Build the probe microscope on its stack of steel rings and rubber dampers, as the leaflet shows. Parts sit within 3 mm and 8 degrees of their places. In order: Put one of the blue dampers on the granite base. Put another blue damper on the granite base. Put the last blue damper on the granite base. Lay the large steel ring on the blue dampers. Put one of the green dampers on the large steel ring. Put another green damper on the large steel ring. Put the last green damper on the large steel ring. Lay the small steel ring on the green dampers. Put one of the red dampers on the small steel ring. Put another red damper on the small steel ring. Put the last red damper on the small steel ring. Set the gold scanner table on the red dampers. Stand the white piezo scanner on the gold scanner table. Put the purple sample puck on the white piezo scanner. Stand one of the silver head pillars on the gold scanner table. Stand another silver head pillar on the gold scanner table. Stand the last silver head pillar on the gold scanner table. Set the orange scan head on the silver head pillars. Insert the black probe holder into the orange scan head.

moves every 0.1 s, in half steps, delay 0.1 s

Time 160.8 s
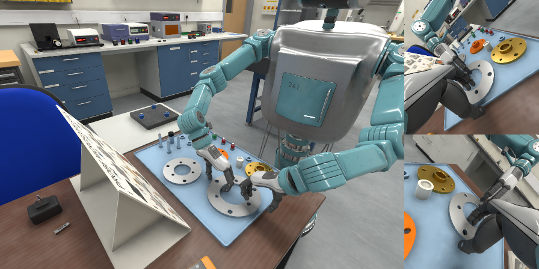C532 R516624374502600498574497433052t516513624i524580625m506581625e512564456 L543618349498600502574502433053t515487624i524419625m506419625e622573362

R500508500
hold
Rt499500500
R500508502
hold
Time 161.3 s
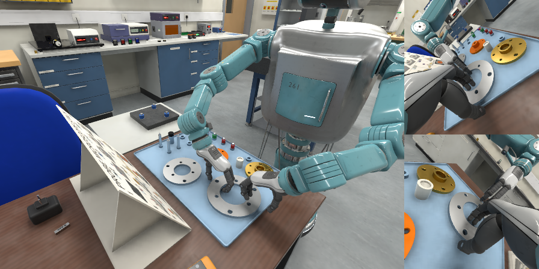C532 R516625374502600498574498432053t516513624i524580625m506581625e512564455 L543618349498600501574502433053t515487624i524419625m506419625e622573362

Rt499500501
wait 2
Rt500505500i500495500m500495500
hold
Rm500495500
Rt500505500i500496500m500495500
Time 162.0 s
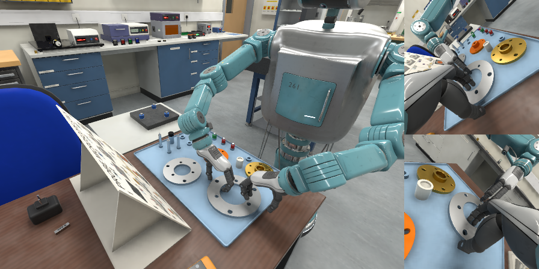C532 R516625374501600499574498432049t515513625i524577625m506577625e512564455 L543618349498600501574502433053t515487624i524419625m506419625e622573362

R500506500i500496500m500495500
Ri500496500m500495500
Rt500506500i500501500m500501500
Rm500501500
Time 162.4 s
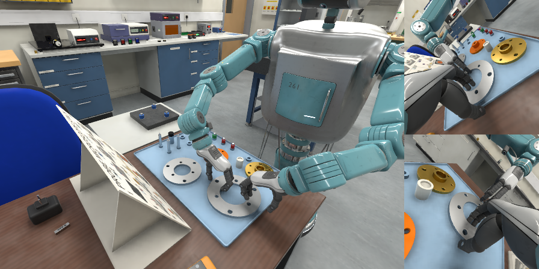C532 R516625374501600499574498433044t516514625i524573625m506573625e512564455 L543618349498600502574502433053t515487624i524419625m506419625e622573362

Rt500506500
Rt499506499
Rt499506499
Rt500507500
Rt500505500
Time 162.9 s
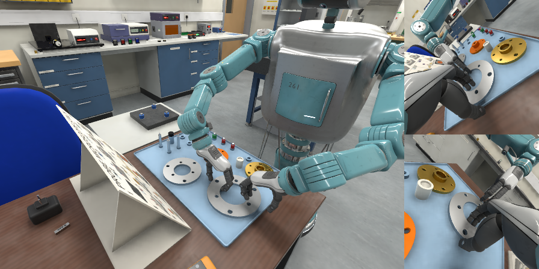C532 R516625374502600499574498433041t515518624i524575625m506574625e512564455 L543618349498600501574502433053t515487624i524419625m506419625e622573362

Rt500505500
Rt500506500
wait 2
Rt500507499i499498500m500497499
Rt501517496i499493499m500492498
Rt502527492i498488498m500487496
Rt502528492i499488498m499487496
Rt503528491i499487497m499486495
Rm499486496
Lm500501500
R500508502 L496500503
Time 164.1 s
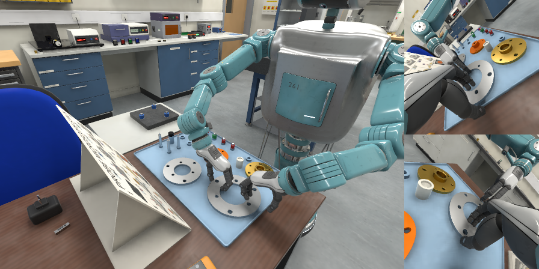C532 R516625374502600498574498433035t515523624i524573625m506572625e512564455 L543618349498600501574502433053t515487624i524419625m506419625e622573362

L495502505
R497508505 L493504507
L493504507
R495508507 L491504507
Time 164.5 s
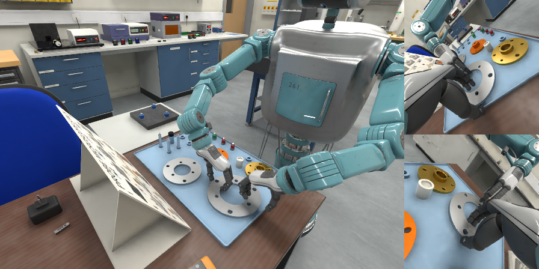C532 R515625374502600498574497433035t515523624i524573625m507573625e512564456 L542618350498600502574503433052t515487624i524419625m506420625e621573362

R493508509 L489504508498500498500
R491508509 L489504508
R489506510 L491504509
R489506510 L491504509
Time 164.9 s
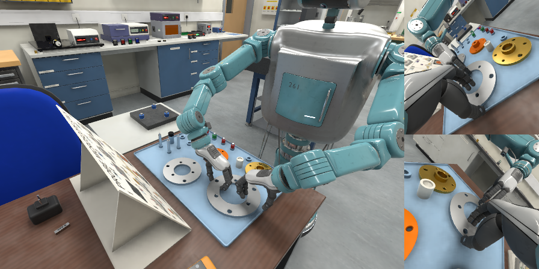C532 R515625375502600498574497433035t515524624i524574625m507573625e512564456 L540619352499600500574501433052t515487624i524419625m506420625e619573363

R489506510 L489504510
R489506510 L489502508
L493502505
hold
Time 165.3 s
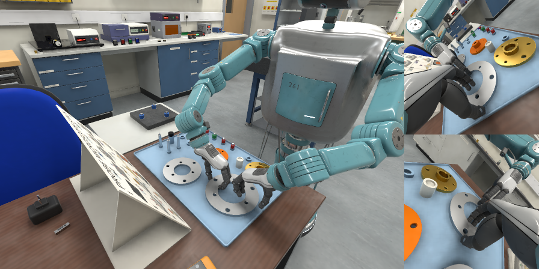C532 R514625376502600498574497433035t515524624i524574625m507573625e511564457 L538620353499600501574501433052t515487624i524419625m506420625e618573364

R493506505
L500500500500500498500
hold
L498500500
hold
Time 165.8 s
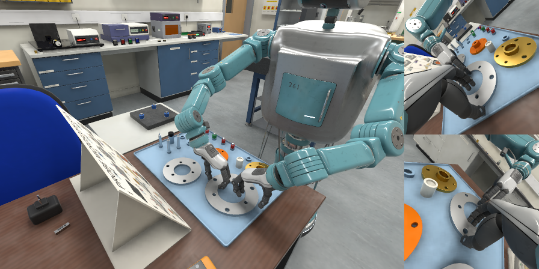C532 R514625376502600498574497433035t515524624i524574625m507573625e511564457 L538620354499600500574501433052t515487624i524419625m506420625e617573364

hold
L498506502t500498500i500501500m500501500
R493506505 L497510505t500493499i500503500m500503499
R491506507 L497514505t500498500i500501500m500501500
L498514502t500493500i500504500m500504500
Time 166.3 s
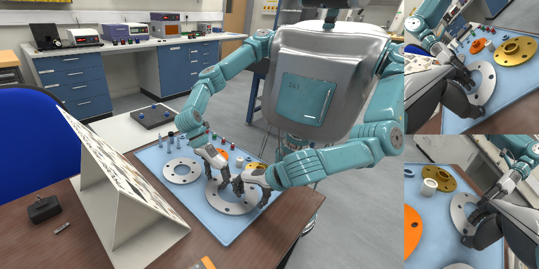C532 R514625376502600498574497433035t515524624i524574625m507573625e511564457 L538621354499600500574501433050t515485624i524420625m506421625e617573365

L498514500t500502500i500501500m500499500
L498512500i500500501
L500508500i500499500m500498500
Rt503525492i499485497m499485494 L500506500t500502500
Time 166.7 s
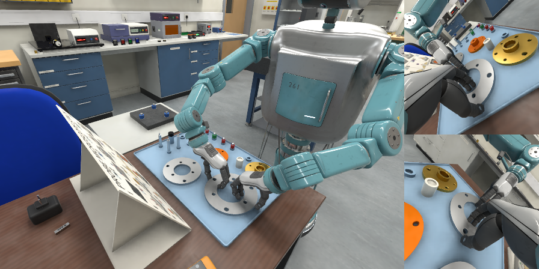C532 R513625376502600498574497433035t515524624i524574625m507573625e511564458 L537623354499600500574501433046t515483624i524422625m506422625e616573366

hold
hold
hold
L500502500
L500504500
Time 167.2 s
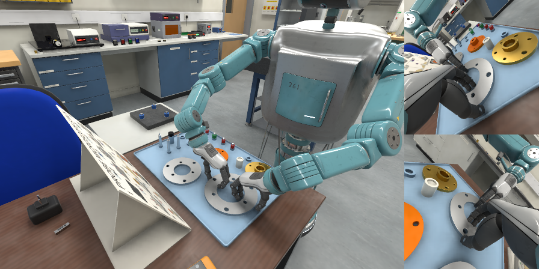C532 R513625376502600498574497433035t515524624i524574625m507573625e511564458 L537624354499600500574501433048t515485624i524422625m506421625e616574366

L500506500
L500506500
L500506500
hold
L500506500
hold
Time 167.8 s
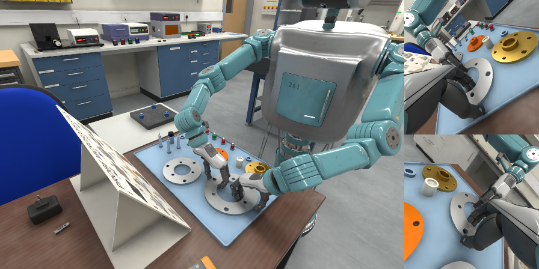C532 R513625376502600498574497433035t515524624i524574625m507573625e511564458 L537625354500600500574501433049t515485624i524422625m506421625e616574366

hold
Lt500495500i500505500m500505500
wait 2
Lt500495500i500505500m500505500
Li499500500m501500500
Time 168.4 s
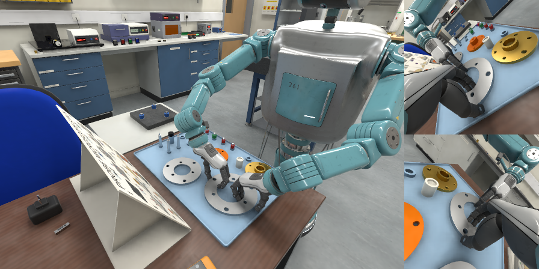C532 R513625376502600498574497433035t515524624i524574625m507573625e511564458 L537625354500600500574500433043t515483624i524425625m506425625e616574366

Li500499500m500499500
Lt500495500i500499500
hold
Lt500495500
Lt500495500
L500504502t500495500
R494504503 Lt500495500
R494502503 L500502502t500499500
R496500503 L500498502t500490498i500506499m500505499
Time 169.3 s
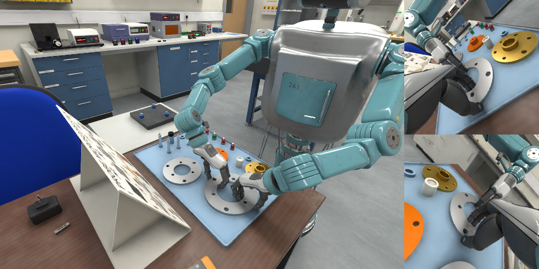C532 R513625376502600498574497433035t515524624i524574625m507573625e511564458 L537625354500600500574500433039t515479625i524425626m506424625e616574366

R496496503 Lt502480495i499511498m500510497
R498494502 L500496500t503472491i499515497m500513496
R498492500 L500494500
R500492500 L498492500i499515497m499513496
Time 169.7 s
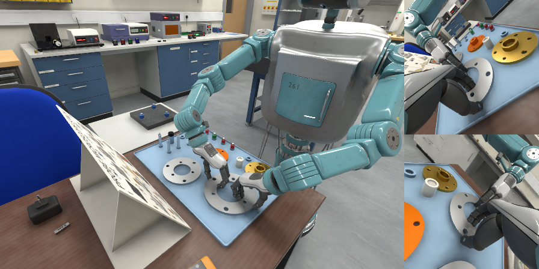C532 R513624376502600498574497433034t515524624i524574625m507573625e511564458 L537625354500600500574500433035t515476624i524426625m507426625e616574366

R500490500 L500490500t502474492m499514496
Rt502525492m499487496 L500488500
Rm499487497
hold
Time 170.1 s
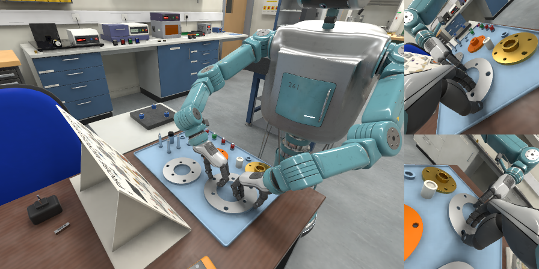C532 R513623376502600498574497433026t516529623i524568624m507571624e510564458 L537624354500600500574501433035t516476624i524426626m506426625e617574366

hold
hold
Rt501513495i499494499m500493498 Li499508498
Rt500506499i499495500m500495499 Lt500493498i499506499m500505499
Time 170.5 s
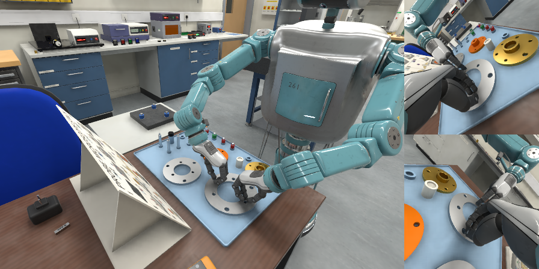C532 R513623377502600498574497433000t517548617i523560622m506559621e510564458 L537623354499600500574501433000t517454618i523439623m506438621e617573365

Rt498485508i501504503m501503504 L500500500m500505500
Rt498486508i501503503m501503505 Lt500495499i499506499m500505500
Rt499490506i501501502m501501503 Lt501494498i500507498m500504499
Rt500500502i501499501m500497501 Lt501493498i499508498m500505499
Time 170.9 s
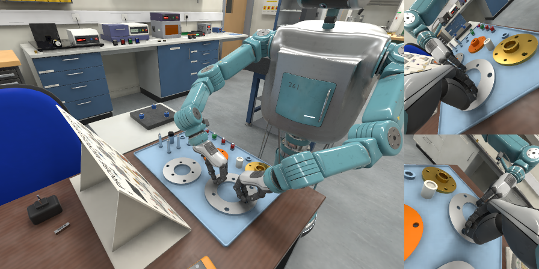C532 R513623376502600498574497433003t516541622i523559624m506558624e510564458 L537623354500600500574501433000t517450617i522442623m506443621e617573365

Rt500502501i500496500m500495500 Lt501492497
Rt500503500i500496500 Lt498513507i501497502m501496504
Rt500503500i500496500m500495500 Lt498510506i501499502m500498504
Ri500496500m500496500 Li501500501m500499503
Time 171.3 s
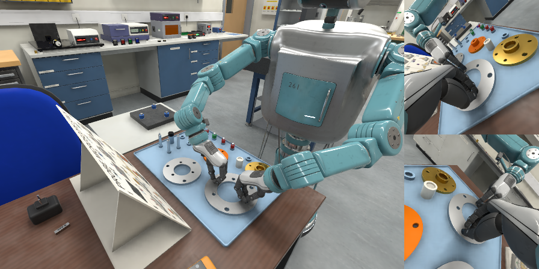C532 R513622376502600498574497433000t516542624i524557625m507554625e510563458 L537623354499600500574501433000t516451619i523443624m506445622e617573365

Ri500495500 L500502500t500500502i501502501m500503501
R500504500t499491500i500504500m500508500 L500502500t500513501i501493500m500493500
R502502498503500504500t500484499i500510500m500515499 L502500498t500521500i500488500m500486500
R503500495t499475499i501519500m500519500 L502498498t501530499i499486500m500482500
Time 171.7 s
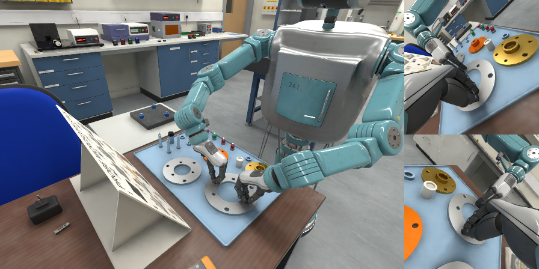C532 R513622376502600498574497433000t516542624i524554625m507552625e510563458 L537622354499600500574501433001t515459624i524442625m506443625e617573365

R502500498502500502500t500471498i500521499m500516500 Lt501532497i500483500m500483500
Rt500473498i500523499m500515501 Lt500515499
Rt500491500i499515499 Lt499502500i500493500
Rt500501501i500504500 Lt499494501
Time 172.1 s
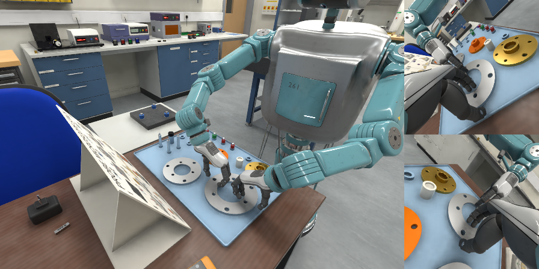C532 R513622376500600500574499432047t515513623i524576625m507573625e510563457 L537622354500600500574501433054t516492623i524423625m506423625e617573365

Rt500508502i500497501
Rt500505501 L500502500t500497501
R500504500i500497501 L500504500
R500508500 L500508502
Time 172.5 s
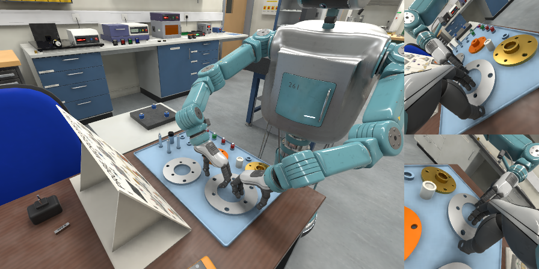C532 R513622376500600500574499432050t515514624i524580625m507579626e510563457 L537622354500600500574501433050t515486624i524421625m506421625e617573365

R500510500 L500510502
R500510500 L500510500
R500508500 L500510498
R500506500
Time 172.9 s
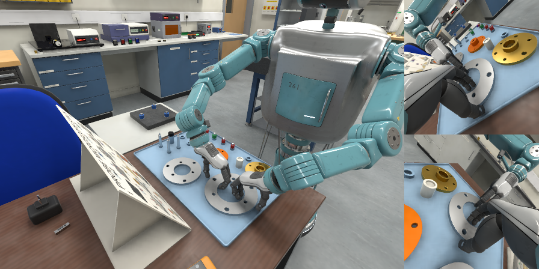C532 R513624376500600500574499433049t515515624i524579626m507579626e511564457 L537624354500600500574501433049t515485625i524421625m506421625e617574366

L500502500
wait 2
R500504500 L500502500
L500504500
R500506500m499500500
L500504500
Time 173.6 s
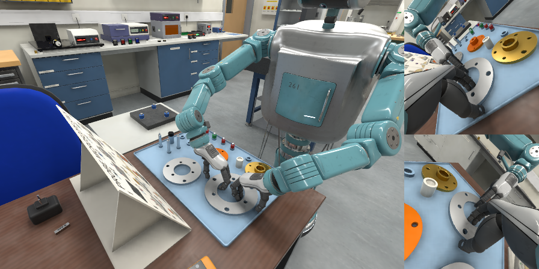C532 R513625376500600499574499432049t515515624i524578626m507579625e511564457 L537625354499600500574501433049t515486625i524421625m506421625e616574366

hold
Rt500502500i500497500m500497500 Lt500497500i500502500m500502500
Rt500505500i500494500m500495500 Lt500495500i500505500m500505500
hold
Ri500494500m500495500 Li500505500m500505500
Rt500505500i500494500m501500500 Lt500495500i500499500m500501500
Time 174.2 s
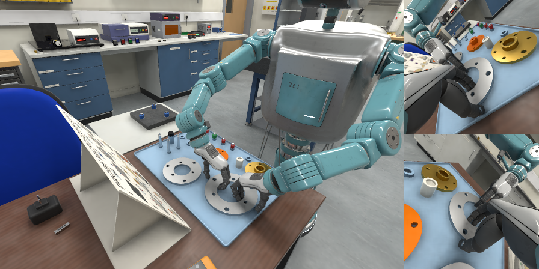C532 R513625376500600499574499432044t515516624i524575626m506575625e511564457 L537625354500600500574500433044t515484625i524425625m506424625e616574366

Ri500499500 Lt500495500i500499500m500499500
Rt500504500 Lt500494500m500499500
Rt500505500 Lt500494499
Lt500493499
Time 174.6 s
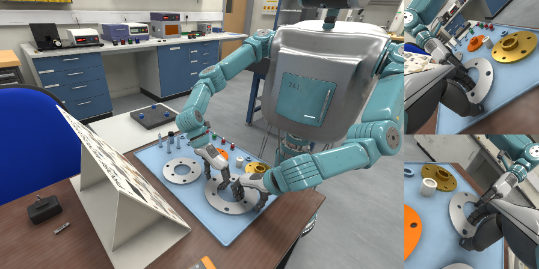C532 R513625376500600499574499432040t515519624i524574626m507575626e511564457 L537625354500600500574500433042t515482625i524425625m506424625e616574366

Rt500505500
Rt500506500 Li500502500m500502500
Rt500502500i500497500m499499500 Lt501486497i500507499m500507498
Rt501511498i499492499m499494499 Lt502476494i499512498m500512497
Rt501521494i499487497m499489497 Lt503473492i499513497m500513496
Rt502529491i498484496m500486496 Lt503473492i499513497m499513496
Lm499513496
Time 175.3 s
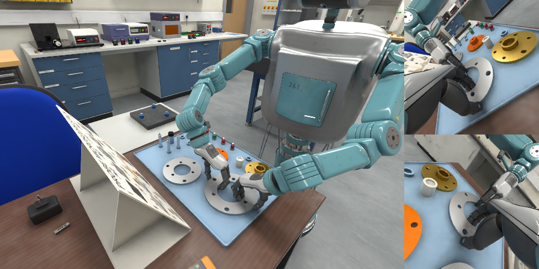C532 R513625376500600500574500433036t515522624i524573626m506573625e511564457 L537625354500600500574500433035t515477624i524427625m507426625e616574366

Ri498484496
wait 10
R500504500 L498502502
R498502500 L498500502
R498500500
R500498500 L500498500
R500496502t503526492i498482496m499488496 L500496500
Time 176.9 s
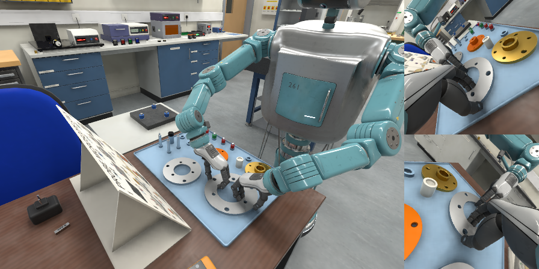C532 R513625376500600500574499433031t515525624i524572626m507571625e511564457 L537625354500600500574500433035t515477624i524427625m506426625e616574366

L500494500
R500494500
R500494500 L500492500
Rt503524492m499488496 Lt502474491i499513497m500513496
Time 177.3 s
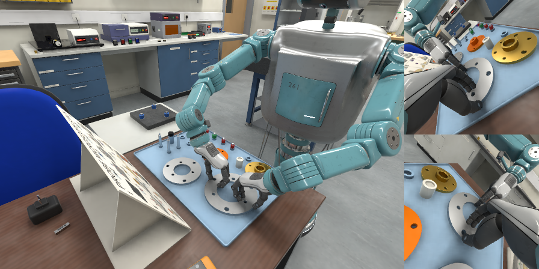C532 R513623376500600500574500432025t514529624i523567625m507570625e511564457 L537624354499600500574501433029t516473624i524429625m506428624e616574366

Lt502479493i499510498
R498504502
Lt501478492
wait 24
Rt503520493i499489497m499489496 Lt501481494i499509498m499510497
R498502500t502508497i500497498m499496498 L502502502t500493498i500502500m499504499
R498498502t501493500i501506500m499504500 L502498500t499507500i500495500m500497500
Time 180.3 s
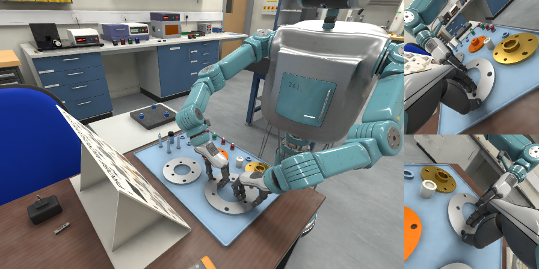C532 R513623376500600499574499432024t514530624i523567625m507570625e511563457 L537623354499600500574501433025t516470623i523431625m507429625e617574366

R498494502t501488501i501509500m499506500 L502494500t499513501i501493501m500495501
R499492504500502500500t501485501i501509500m499507500 L504490497500502500500t499515501i501492500m500494500
R499494504500504500500t500491501m500504501 L505488495500506500500t500509501i501496501m500496501
R499496506500506500500t500497500i500502500 L509488491500508500500i500499500m500499500
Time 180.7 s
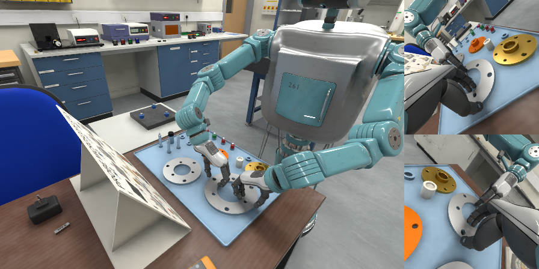C532 R513622376500600500573499432040t515520624i524575625m506575625e510563458 L538622354499600500574501432040t515480624i524425625m506425625e617573365

R497496509500508500500 L509488491500508500500
R498494510500510500500i500499501m500499500 L509488491500508500500
R497494509500508500500 L509486491500508500500
R497494507500506500500 L511488490500508500500
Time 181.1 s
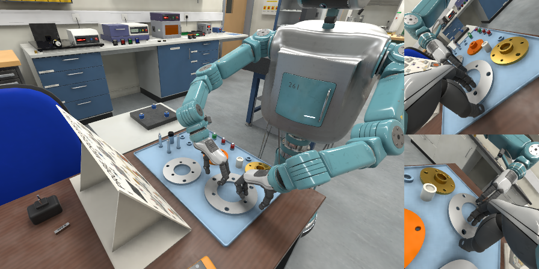C532 R513621378500600500569500428045t515517624i524577625m506577626e508563462 L540620352499600500570501428044t515483624i524424625m506424625e617572364

R497494505500506500500 L509490491500506500500
L505496495
hold
hold
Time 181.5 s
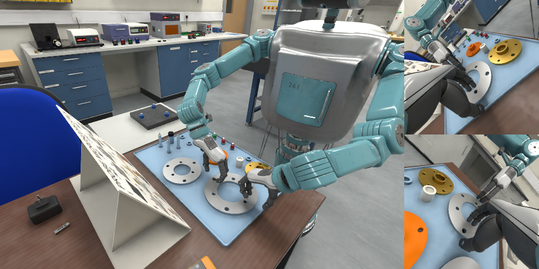C532 R512620379500600500566500425044t515517624i524576626m506576626e506563464 L541617350499600500566501425044t515483624i524424625m506424625e617570363

hold
L500500500
Rt500497501i499505501m500496498
Rt500488501i497514501m499482487
Rt500478501i494523500m499469468
Rt500475499i495523498m500473458
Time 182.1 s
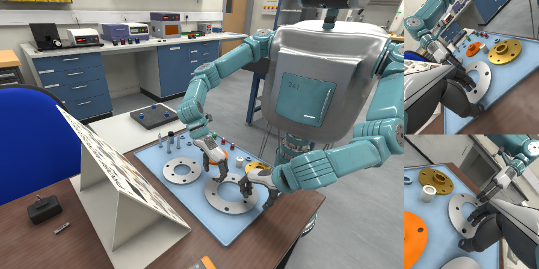C532 R512620379500600500566500425047t515514625i523581627m506570622e506563464 L541618350499600500567501425044t515483624i524424625m506424625e617570363

Rt500481497i494516496m501485466
Rm501498481
Rm500499491
Rm500500495
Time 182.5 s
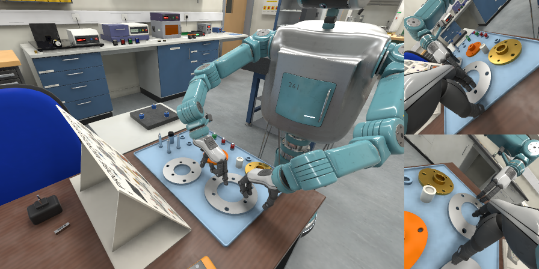C532 R512620379500600500566500425069t515489623i516602625m506544579e506563464 L541618350499600500567501425044t515483624i524424625m506424625e617570363

hold
Rt500508501i500498500
Rt500514501i500492500
Rt500515500i500490500
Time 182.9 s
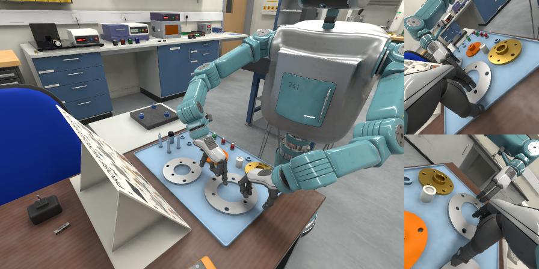C532 R512620379500600500566500425068t515489623i516600625m506544575e506563464 L541618351499600500567501425044t515483624i524424625m506424625e617570363

Rt500513494
Rt500513487i500492491
Rt501512484i500489484
Rt500506492i500491488
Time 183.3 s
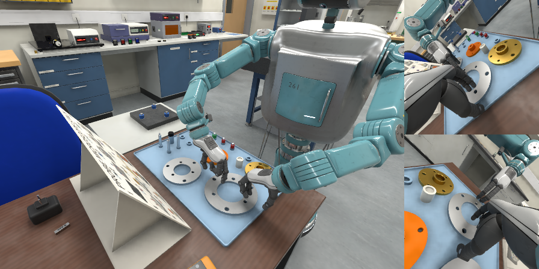C532 R512620379500600500566500425043t515508619i516588624m506544574e506563464 L541618351499600500567501425044t515483624i524424625m506424625e617570363

Rt500506497i500495498m500500498
Rt500501497i500500497m500500499
Rt500502499i500498499
Rt500507498i501491496m500500498
